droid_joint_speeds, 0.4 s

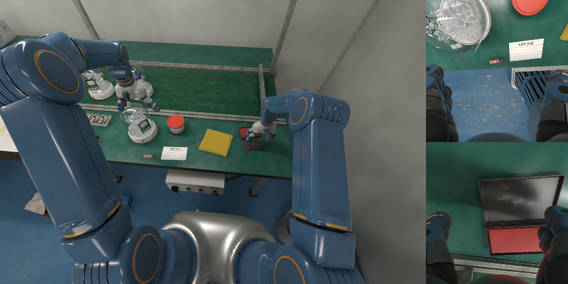R joints -1 67 -11 69 -15 44 -89, 588 -184 52, 0 -1 -100, -13 99 -1, 108, tips 0 -66 117, 15 64 118, -15 65 118. L joints 10 35 -8 78 -17 63 81, 528 360 269, 0 0 -100, 0 -100 0, 115, tips 0 72 116, 15 -71 117, -15 -71 117. Torso joints 192. Camera 51 7 765, 56 6 -83, 10 -99 0

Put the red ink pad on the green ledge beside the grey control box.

[-0.06, 0.29, 0.10, -0.56, -0.02, 0.33, -0.12, 0.00, 0.000, -0.008, -0.006, 0.000, 0.012, -0.006, 0.000, 0.010, -0.005, 0.00, 0.00, 0.00, 0.00, 0.00, 0.00, 0.00, 0.00, 0.000, 0.000, 0.000, 0.000, 0.000, 0.000, 0.000, 0.000, 0.000, 0.000]
